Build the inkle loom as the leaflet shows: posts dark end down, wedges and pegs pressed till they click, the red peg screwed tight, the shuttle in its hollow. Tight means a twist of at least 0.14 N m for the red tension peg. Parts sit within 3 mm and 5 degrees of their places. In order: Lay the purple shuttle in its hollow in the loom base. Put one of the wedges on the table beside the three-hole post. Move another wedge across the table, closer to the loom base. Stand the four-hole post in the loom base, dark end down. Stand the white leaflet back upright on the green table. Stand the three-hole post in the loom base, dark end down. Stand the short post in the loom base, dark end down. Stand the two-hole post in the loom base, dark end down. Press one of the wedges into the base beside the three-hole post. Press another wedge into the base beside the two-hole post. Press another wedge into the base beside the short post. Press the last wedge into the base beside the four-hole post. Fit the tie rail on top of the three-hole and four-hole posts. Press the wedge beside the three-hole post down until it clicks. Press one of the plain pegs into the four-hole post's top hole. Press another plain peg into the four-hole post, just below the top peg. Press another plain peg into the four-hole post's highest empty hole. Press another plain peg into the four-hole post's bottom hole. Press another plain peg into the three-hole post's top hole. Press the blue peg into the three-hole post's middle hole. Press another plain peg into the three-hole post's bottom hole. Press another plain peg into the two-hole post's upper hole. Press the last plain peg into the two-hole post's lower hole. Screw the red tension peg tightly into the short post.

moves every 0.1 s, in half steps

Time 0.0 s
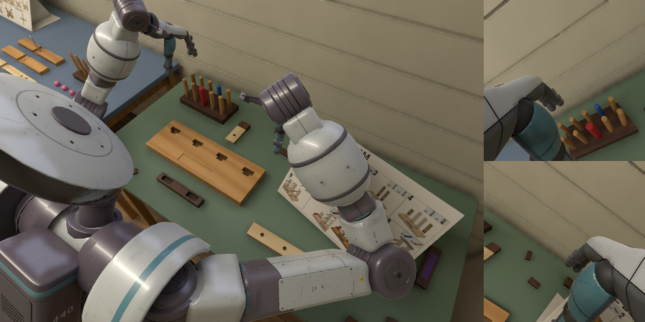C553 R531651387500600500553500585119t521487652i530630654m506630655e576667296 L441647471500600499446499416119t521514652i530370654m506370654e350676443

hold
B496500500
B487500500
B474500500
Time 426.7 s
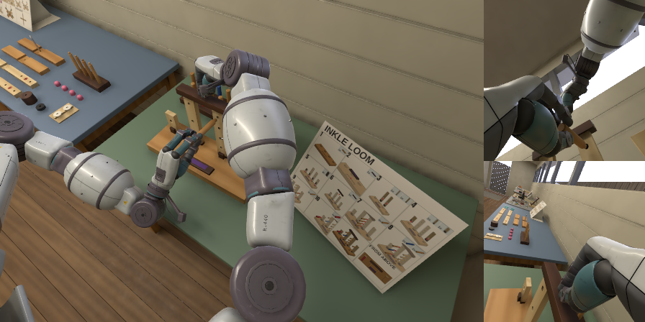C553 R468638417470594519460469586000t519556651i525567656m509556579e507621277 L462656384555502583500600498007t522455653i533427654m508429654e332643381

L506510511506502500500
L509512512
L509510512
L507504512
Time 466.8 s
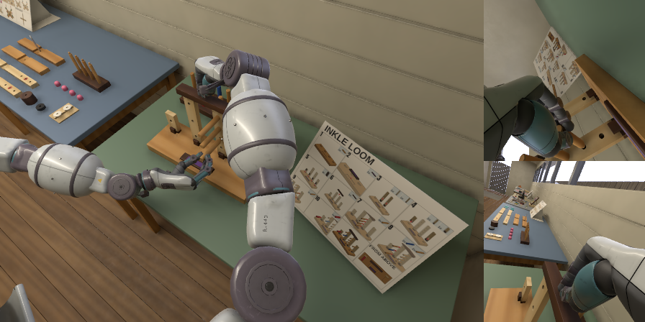C553 R468639417471594519460470586000t518557650i526567656m509556579e507621277 L463682385557502582418499557004t521455653i533436653m509426654e304640369

hold
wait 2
L500506504
L498506501
hold
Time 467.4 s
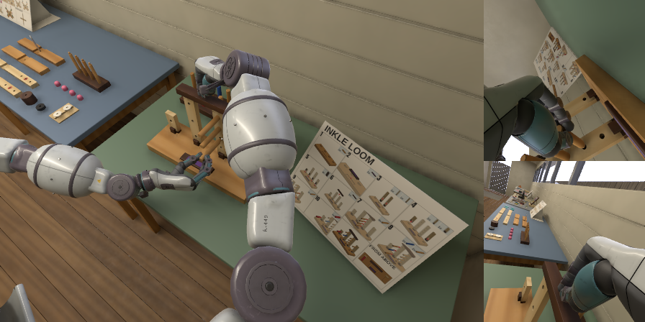C553 R468639417470594519460470586000t518557650i526567656m509556579e507621277 L463682385557502582418499557004t521455653i533436653m509426654e303640368

hold
hold
L500508506
L500508506498498501500
L500508504499496503500
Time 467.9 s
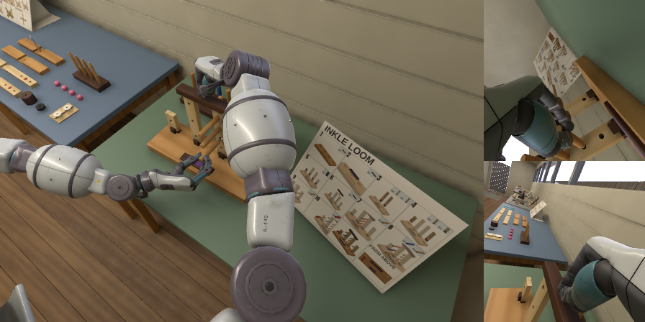C553 R468639417471594519460470586000t518557650i526567656m509556579e507621277 L462682385556502583417499556004t521455653i533436653m509426654e303640368

hold
L502506506500498500500
L504506509
L506506511
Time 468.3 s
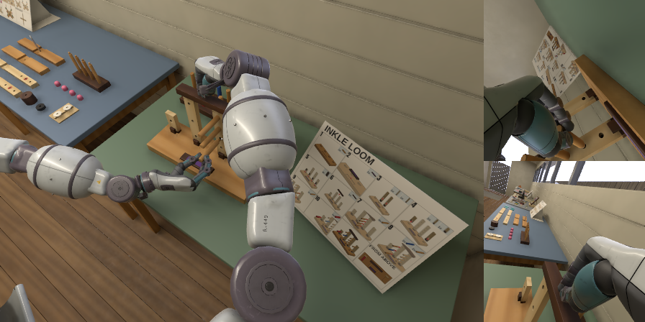C553 R468639417471594519460470586000t518557650i526567656m509556579e507621277 L462682385555502584416499555004t521455653i533436653m509426654e304640369

L506506511
L506506511
L504508511
L505508513
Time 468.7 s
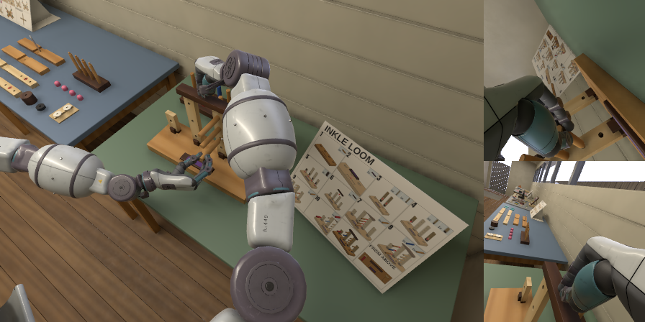C553 R468639417471594519460470586000t518557650i526567656m509556579e507621277 L463682385555502584416499555004t521455653i533436653m509426654e304640369

L505506513
L505506513
L504506511
L504508511498498501500
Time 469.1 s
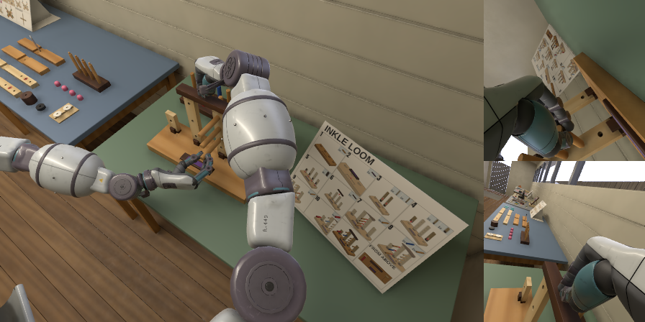C553 R468639417471594519460470586000t518557650i526567656m509556579e507621277 L463682386555502584416499555004t521455653i533436653m509426654e305640369

hold
hold
L504506509
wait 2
L504506511
hold
L505506513
L506506515
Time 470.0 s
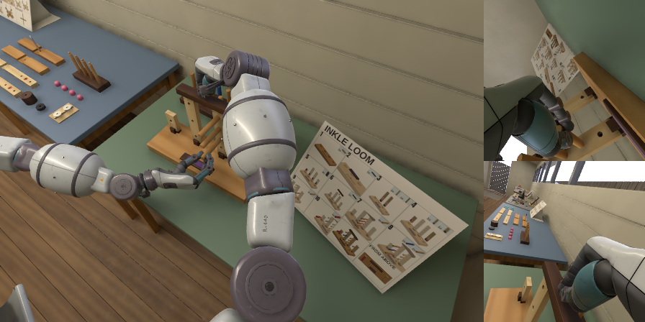C553 R468639417471594519460470586000t518557650i526567656m509556579e507621277 L464682386554502584416499554004t521455653i533436653m509426654e305640370

L506506517
L506508517
L507508514
L508506516
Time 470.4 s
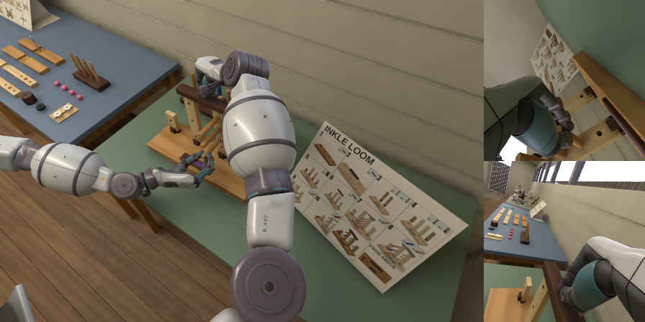C553 R468639417471594519460470586000t518558650i526567656m509556579e507621277 L464682387554502584416499554004t521455653i533436653m509426654e306640370

L509506518
L507506519
L510508520
L510508522
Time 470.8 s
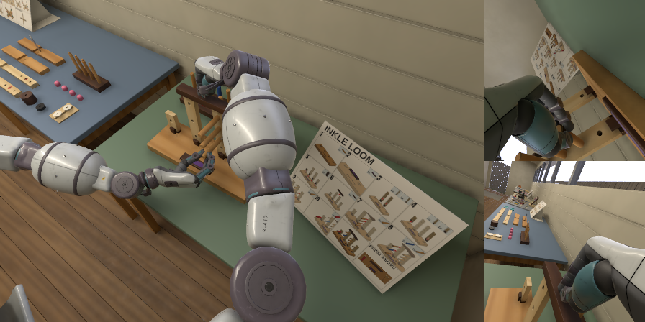C553 R468639417471594519460470586000t518558650i526567656m509556579e507621277 L464682388554502584416499554004t521455653i533436653m509426654e306640370

R500542513 L510508522
L510508522t498485494i500499500
L510508520
L510508522
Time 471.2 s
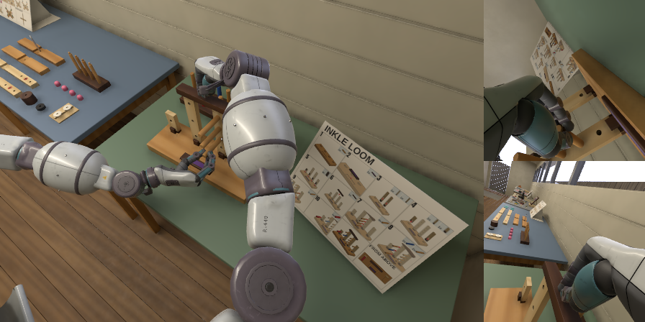C553 R468639417471594519460469586000t518558650i526567656m509556579e507621277 L465682389554502584416499554004t521455653i533436653m509426654e307640370

hold
hold
R500542513t507519492
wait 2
L506506515t499493498m499507497
L504506511t501500500m500501500
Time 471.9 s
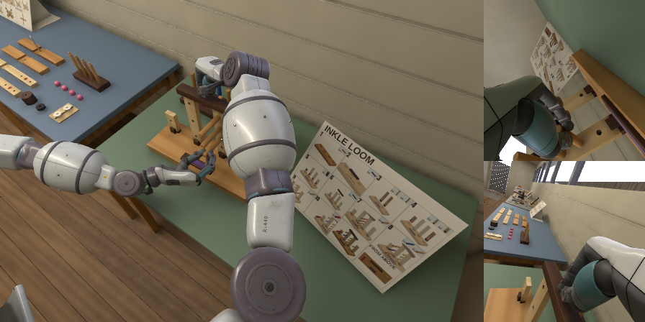C553 R469639417471594520460469586000t518558650i526567656m509556579e507621277 L465682389555502584416499555004t521456652i533436653m509426654e307640370

L504506509t500501500m500499500
Li500499500
Lt499501500i500498500m500499500
Li500497500
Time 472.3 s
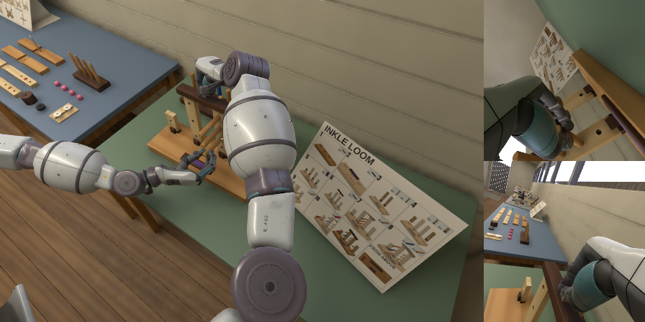C553 R469639417471594519460469586000t518558650i526567656m509556579e507621277 L465682389554502584416499554008t521458653i533435653m509424654e307640371

Lt500505500i500493501m500495500
Lt500510500i501483501m500491500
Li501482500
Lt500504500i501490500m500497500
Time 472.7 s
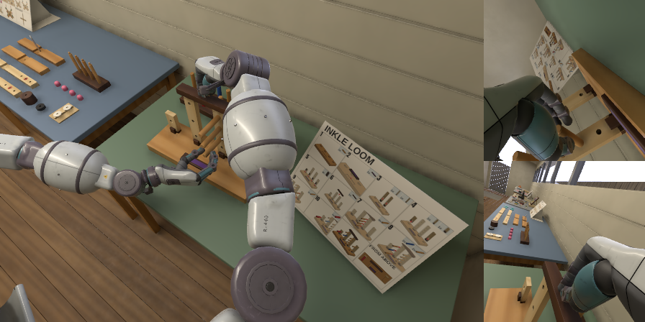C553 R469639417471594519460469586000t518558650i526567656m509556579e507621277 L466682390554502584416499554027t521466653i533420654m509416654e307640371

L498506501
L488506485t500500501i500500501m500501500
L471510473496498501500
R498544511 L448516470488492502500
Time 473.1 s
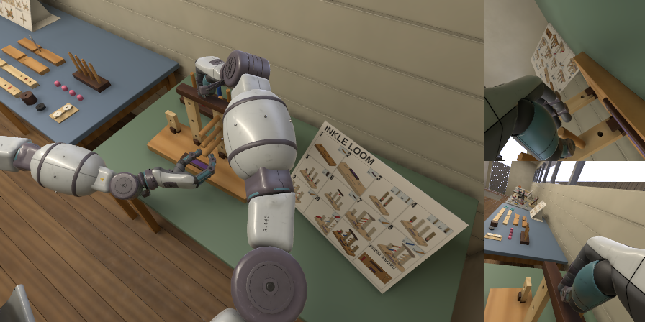C553 R469639417470594519460469586000t518558650i526567656m509556579e507621277 L463682386554503584416499554030t521467653i534417654m509416654e304640369

R498542511 L430522484482484504500
L419524507479478506500
L413524530481472505500
L411518553490470502500
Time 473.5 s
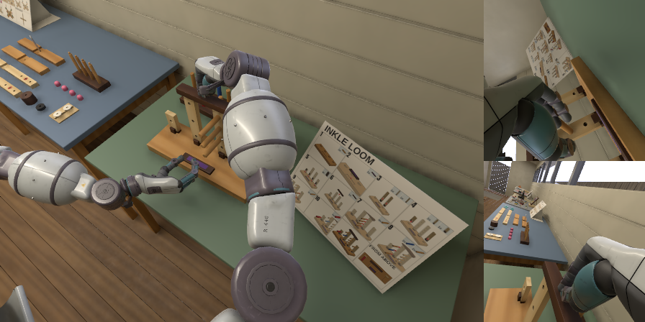C553 R469639417471594519460469586000t518558650i526567656m509556579e507621277 L446686385541515590409502542030t521467654i534417655m509416654e293640361

L413506565500470500500e444498453
L420494577503470497500e450502457
L431480584499470492500e461502465
L448470588489472487500e473502474
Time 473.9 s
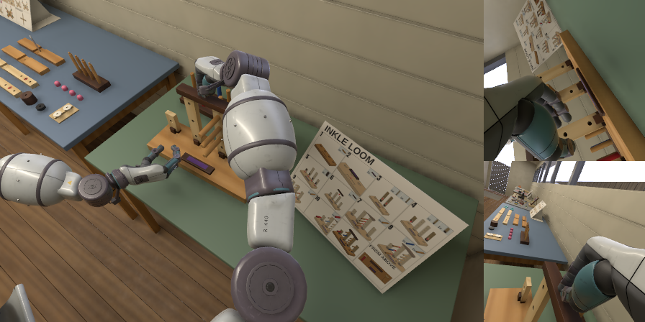C553 R468639417471594520460469586000t518558650i526567656m509556579e507621277 L429684399523514596403505523030t521467654i534417655m509416654e282640353

L464462586479474484500
L476458584473476480500
L484460577471478481500
L489462573469480480500
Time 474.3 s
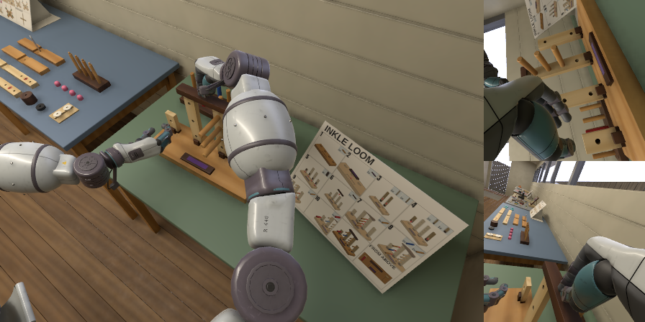C553 R469639417471594519460469586000t518558650i526567656m509556579e507621277 L422675414509528596402519504030t521467654i534417655m509416654e280640350

L494462569467482480500
L495462566467484480500
L495462566469484480500
L497464565469484480500
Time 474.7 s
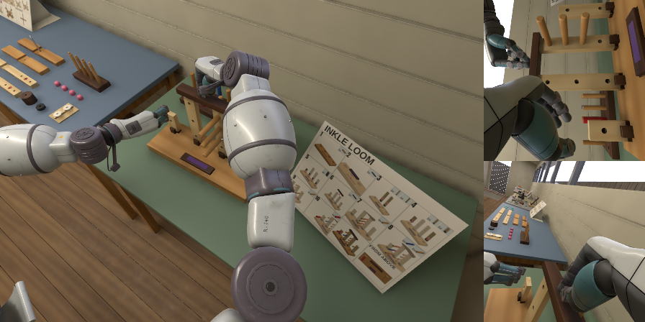C553 R469639417471594519460469586000t518558650i526567656m509556579e507621277 L420667426504548588406531487030t521467654i534417655m509416654e282639352

L497464565467484480500
L499466565467484480500
L499468566469484480500
L503474570470484482500
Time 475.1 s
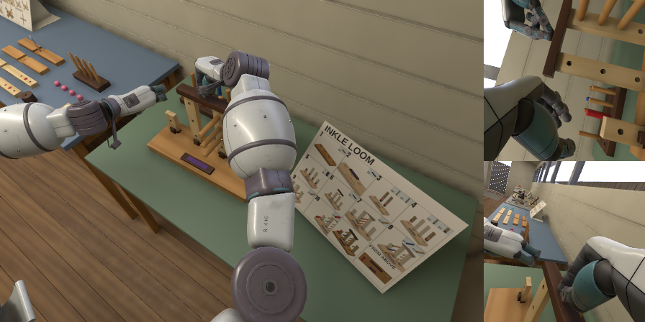C553 R468639417471594519460469586000t518558650i526567656m509556579e507621277 L419661436502564577412538471030t521467654i534417655m509416654e285637355

L502478574470482482500
L507482574468480482500
L509488576468478484500
L512492579470478483500
